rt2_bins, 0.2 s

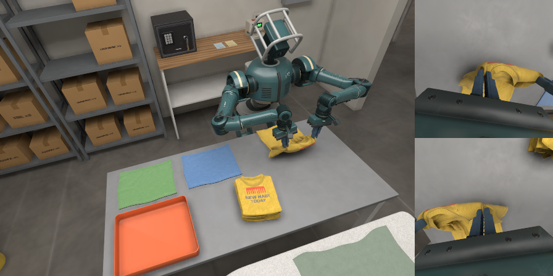R 425 -91 927, 7 14 -99, 2 -99 -14, 4. L 426 76 936, 7 -14 -99, -3 -99 14, 5. Base. Camera 1179 -643 1818, -72 14 -68, 27 96 -9

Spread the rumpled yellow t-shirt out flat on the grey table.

0 134 130 123 128 131 128 241 134 130 123 128 132 128 239 128 128 128
